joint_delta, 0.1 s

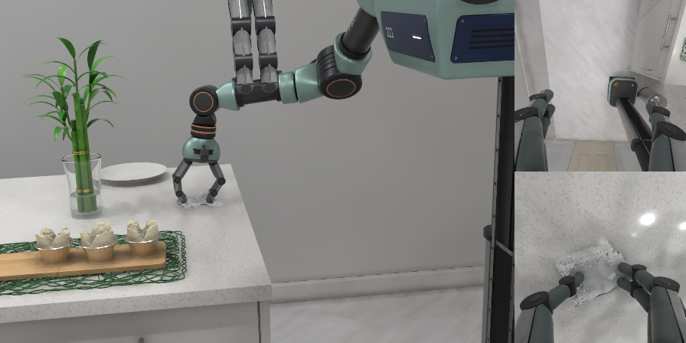R joints 6 45 72 49 -74 -20, 457 -552 932, 15 2 -99, 98 10 15, 47, tips 0 -32 145, 12 33 147, -12 32 146. L joints -6 142 117 -43 63 -71, 411 362 1334, 0 0 -100, 0 -100 0, 126, tips 0 75 145, 12 -74 147, -12 -74 147. Torso joints 896. Camera 485 1097 1415, -10 -96 -25, -99 12 -4

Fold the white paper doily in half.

R518487482478481493504t500496500i500499500m500501501 L500503501503499499500
